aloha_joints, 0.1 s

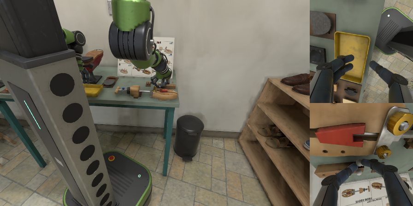R joints -19 -12 84 -36 -43 -76, 451 -101 837, 31 39 -86, -60 79 14, 22, tips 0 -17 146, 12 8 143, -12 37 146. L joints 10 -42 114 11 -101 20, 148 220 882, 15 8 -98, -85 -50 -17, 36, tips 0 27 145, 12 -25 146, -12 -26 146. Torso joints 815. Base. Camera -292 -503 1265, 72 42 -56, 52 -86 2
[0.174, -0.728, 1.997, 0.186, -1.759, 0.351, 0.28, 0.000, 0.027, 0.145, 0.012, -0.025, 0.146, -0.012, -0.026, 0.146, -0.328, -0.209, 1.463, -0.627, -0.742, -1.320, 0.17, 0.000, -0.017, 0.146, 0.012, 0.008, 0.143, -0.012, 0.037, 0.146, 0.815, 0.000, 0.000, 0.000]

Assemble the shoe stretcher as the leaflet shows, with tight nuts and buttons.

[0.174, -0.727, 1.997, 0.186, -1.759, 0.350, 0.28, 0.000, 0.027, 0.145, 0.012, -0.026, 0.146, -0.012, -0.026, 0.146, -0.354, -0.232, 1.547, -0.650, -0.810, -1.371, 0.05, 0.000, -0.012, 0.145, 0.012, 0.003, 0.141, -0.012, 0.036, 0.147, 0.815, 0.000, 0.000, 0.000]
